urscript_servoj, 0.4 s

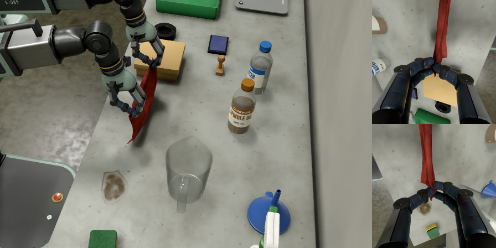R joints -11 103 82 -4 -86 12, 604 -75 139, 30 -1 -95, 95 -2 30, 0, tips 0 -7 143, 12 7 145, -12 6 145. L joints -4 103 83 -1 -85 2, 613 134 140, 30 0 -95, -95 3 -30, 0, tips 0 6 143, 12 -8 145, -12 -8 146. Torso joints 653. Camera 825 -842 991, -6 66 -75, 99 16 6
servoj([-0.1986, 1.7913, 0.082, -0.0671, -1.4926, 0.2139]) # right
rq_move(255) # right
set_thumb([0.000, -0.007, 0.143]) # right
set_index([0.012, 0.007, 0.145]) # right
set_middle([-0.012, 0.006, 0.145]) # right
servoj([-0.0727, 1.7926, 0.083, -0.0203, -1.4873, 0.0429]) # left
rq_move(255) # left
set_thumb([0.000, 0.006, 0.143]) # left
set_index([0.012, -0.008, 0.145]) # left
set_middle([-0.012, -0.008, 0.146]) # left
set_torso([0.653])

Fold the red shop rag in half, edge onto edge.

servoj([-0.2007, 1.7945, 0.081, -0.0709, -1.4958, 0.2163]) # right
set_thumb([0.000, -0.002, 0.141]) # right
set_index([0.012, 0.003, 0.143]) # right
set_middle([-0.012, 0.002, 0.143]) # right
servoj([-0.0668, 1.7926, 0.081, -0.0130, -1.4845, 0.0385]) # left
rq_move(254) # left
set_thumb([0.000, 0.001, 0.141]) # left
set_index([0.012, -0.004, 0.143]) # left
set_middle([-0.012, -0.002, 0.143]) # left
